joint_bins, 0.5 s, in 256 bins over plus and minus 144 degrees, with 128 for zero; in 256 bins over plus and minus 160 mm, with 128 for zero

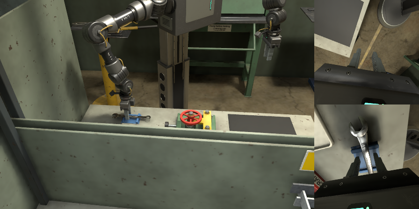R joints 64 86 -135 109 -20 -20 53, 172 -552 30, 0 0 -100, -73 68 0, 40. L joints 116 10 -126 98 -56 22 -126, 538 119 328, 0 0 -100, -85 53 0, 33. Torso joints 904. Camera 1296 -1086 1019, -67 44 -60, 57 82 -4

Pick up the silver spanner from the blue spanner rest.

126 127 130 127 129 128 128 93 128 128 128 128 128 128 128 77 128
